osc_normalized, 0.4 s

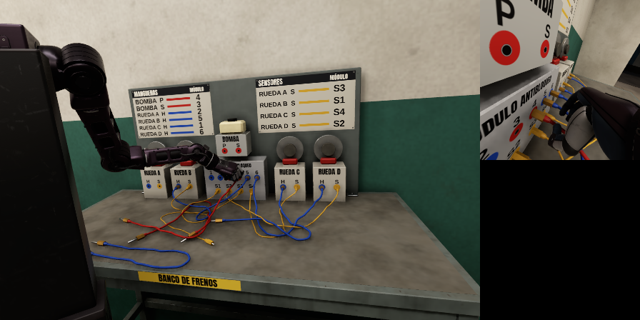R 261 -614 108, 30 -39 -87, -62 -77 13, 8, tips 14 25 90, 15 55 91, 5 36 62, -8 34 55, -18 33 50. Base. Camera -688 -199 423, 88 -41 -22, -44 -90 -7

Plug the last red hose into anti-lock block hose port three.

[-0.255, 0.296, 0.173, 0.064, -0.035, 0.293, 0.81, 0.000, 0.000, 0.000, 0.000, 0.000, 0.000, 0.000, 0.000, 0.000, 0.000, 0.000, 0.000, 0.000, 0.000, 0.000, 0.000, 0.000, 0.000]
